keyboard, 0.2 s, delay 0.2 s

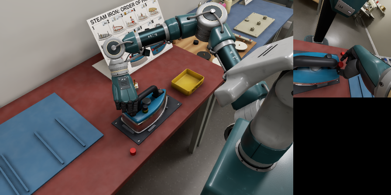R -55 601 513, 1 100 1, 33 0 -95, 15, tips 15 26 124, 15 68 126, 6 43 74, -10 40 66, -21 39 59. Base. Camera 707, 0 72 69, 100 0 0

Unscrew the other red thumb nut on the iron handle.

> x8 index 1 -5 0
